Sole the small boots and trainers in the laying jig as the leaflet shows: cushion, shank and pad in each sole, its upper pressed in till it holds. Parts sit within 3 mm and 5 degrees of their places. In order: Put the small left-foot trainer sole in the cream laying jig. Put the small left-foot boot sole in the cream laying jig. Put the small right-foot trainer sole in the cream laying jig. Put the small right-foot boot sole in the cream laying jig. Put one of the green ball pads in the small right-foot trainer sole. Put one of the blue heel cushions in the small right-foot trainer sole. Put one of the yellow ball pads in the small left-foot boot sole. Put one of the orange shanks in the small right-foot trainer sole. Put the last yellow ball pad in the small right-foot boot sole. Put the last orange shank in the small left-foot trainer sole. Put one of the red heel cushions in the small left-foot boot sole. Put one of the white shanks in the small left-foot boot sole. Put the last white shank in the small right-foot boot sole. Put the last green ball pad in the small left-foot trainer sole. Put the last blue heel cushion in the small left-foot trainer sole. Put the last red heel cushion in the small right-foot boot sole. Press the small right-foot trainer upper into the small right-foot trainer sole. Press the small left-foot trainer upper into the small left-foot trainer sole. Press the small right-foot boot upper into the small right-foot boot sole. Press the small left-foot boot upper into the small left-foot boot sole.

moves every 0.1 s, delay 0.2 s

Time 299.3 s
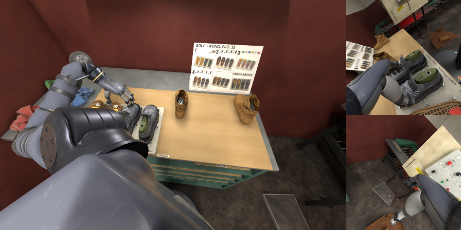C554 R641572221500600500594500534096t515488623i521606624m504606625r487607622l472604602e604551136 L438618347500599486401501513082t515502624i521405625m504404625r487404621l473404607e395595290 E545553

L511501518l500499500
L517501529
L522502539499499500500t500501500i500499500m500499500r500499500
L525501544l499498499
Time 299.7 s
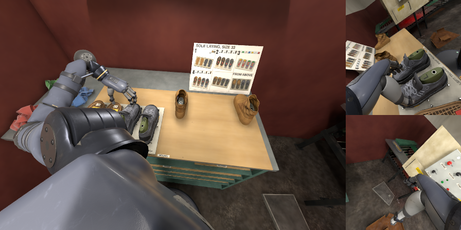C554 R641572221500600500594500534096t515488623i521606624m504606625r487607622l472604602e604551137 L443619355499599486401501513082t515502624i521405625m504404625r487404621l473405607e396592297 E545553

L527500545500500500500t500501500i500499500
L529500543500500500500t500501500e514471544
L530501538500500500500t500501500i500499500m500499500r500499500l499497499e514467540
L523501527
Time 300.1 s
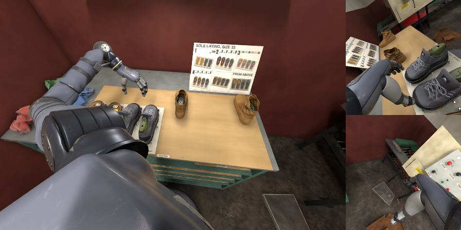C554 R641572220500600500594500534096t515488623i521606624m504606625r487607622l472604602e604551136 L453619372499599484401501512084t515503624i521404625m504404625r487403621l473405607e400586312 E545553

L517500516
L514500511e506478515
L513500511500500500500e507474515
L513501511e510481515
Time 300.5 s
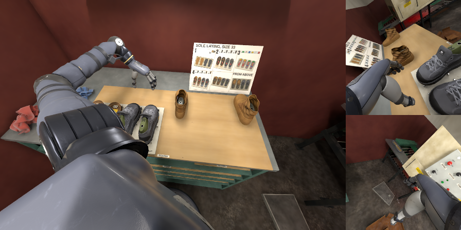C554 R641572220500600500594500534096t515488623i521606624m504606625r487607622l472604602e604551136 L463620383499599483401501513086t515504624i521403625m504403625r487402621l472402606e405571327 E545553

L514501512t500501500i500499500m500499500r500499500l500499500e511493512
L516501511500499500500
L520501510
L522502509e521529509
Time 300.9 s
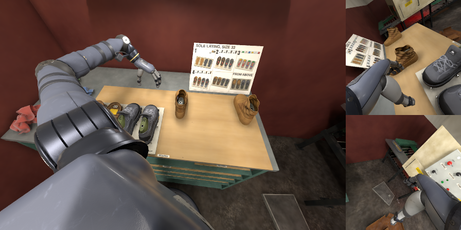C554 R641572220500600500594500534096t515488623i521606624m504606625r487607622l472604602e604551136 L469620388498598483401500512087t515504624i521402625m504402625r487402622l472403606e410567333 E545553

L522502509e524529509
L529502508499500500500t500501500i500499500m500499500r500499500l500498499
L541502507
L549501502t500501500m500498500r501498500l500497499
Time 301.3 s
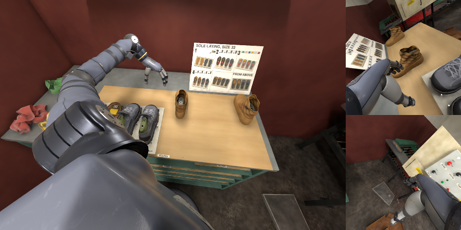C554 R641572221500600500594500534096t515488623i521606624m504606625r487607622l472604602e605551136 L478621391498598482401501512088t515505624i521402625m504402625r487401622l472403606e418577336 E545553

L551501495499500500500
L548501489t500501500i500499500r500499500l500498499
L545501485500500500500
L537502485500500500500m500499500r500499500
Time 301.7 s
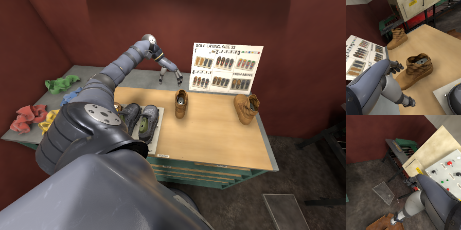C554 R641572220500600500594500534096t515488623i521606624m504606625r487607622l472604602e604551136 L502622390498598480401500512091t515506624i521400625m504400625r488400622l472400605e435586342 E545553

L526502489
L515501494499500500500
L506501498
hold
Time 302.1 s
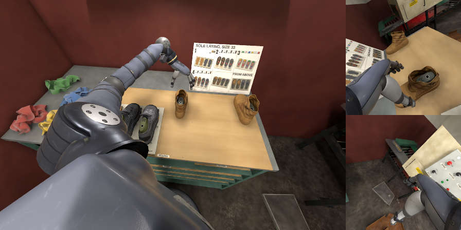C554 R641572221500600500594500534096t515488623i521606624m504606625r487607622l472604602e604551136 L514622385497598479401500512092t515507624i521400625m504399626r488399622l472400605e441589343 E545553

hold
hold
L499507499
L499516498t500499500i500501500m500501500r500501500
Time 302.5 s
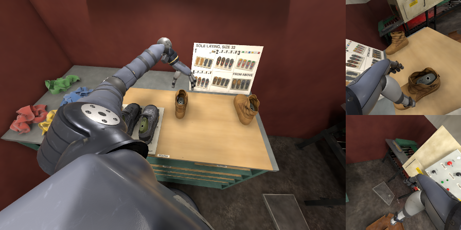C554 R641572221500600500594500534096t515488623i521606624m504606625r487607622l472604602e604551136 L515623385497598479401500512092t515507624i521400625m504399626r488399622l472400605e442589343 E545553

L498525497
L497531497t500496500i500504500m500504500r500504500l500503501
L498533495t500495501i500503501m500501500
L498531493t500489502i500506501m500502500r500504500l500503501
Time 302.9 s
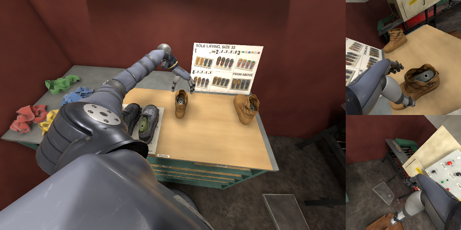C554 R641572221500600500594500534096t515488623i521606624m504606625r487607622l472604602e604551136 L514633384497598479401500512088t515505624i521402625m504401625r488400622l473401605e441593341 E545553

L499524494t500498500i500501500m500500499
L499517496t500492500i500504500m500503500
L499509498t500486500i499507500m500504500
Lt500500499i499500500m500502500
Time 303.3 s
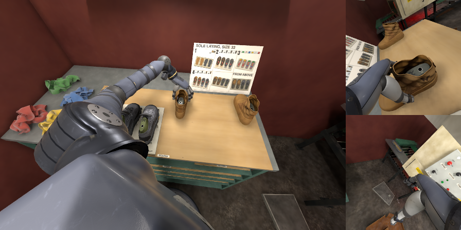C554 R641572220500600500594500534096t515488623i521606624m504606625r487607622l472604602e604551136 L513644382497598479401500512078t515497625i521406626m504403625r488404622l473404606e440597338 E545553

Lt500509499i500496499l500502501
Lt500506499i500497499m500504500r500504500l500510503
Li500498500m500505501r500505500l500513503
Lt500500499i500499500m500505500r500505500l500511502
